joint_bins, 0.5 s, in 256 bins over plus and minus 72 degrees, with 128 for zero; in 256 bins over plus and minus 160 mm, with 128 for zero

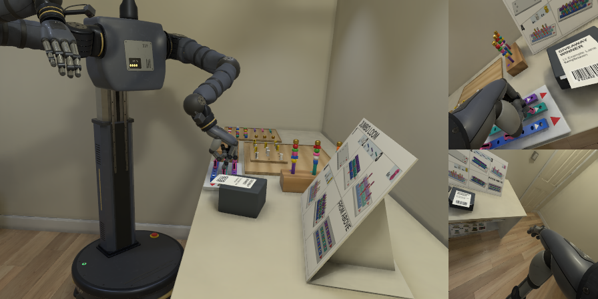R joints 67 97 -48 130 78 -77 46, 413 -400 352, 0 0 -100, 98 -18 0, 96, tips 15 -30 113, 21 123 113, 4 124 114, -13 124 110, -29 118 91. L joints 77 3 -106 71 50 -89 124, 586 17 68, 1 -1 -100, -69 -72 0, 0, tips 21 -44 80, 18 -43 123, 6 -43 75, -10 -40 67, -22 -38 60. Torso joints 750. Base. Camera 1311 -761 410, -66 70 -26, 72 69 4

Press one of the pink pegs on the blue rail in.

128 129 128 128 128 128 128 255 128 128 128 128 128 128 128 128 128 128 128 128 128 128 128 132 139 128 160 129 115 143 0 128 128 128 128 129 128 128 128 128 128 128 128 128 128 128 128 128 128 128
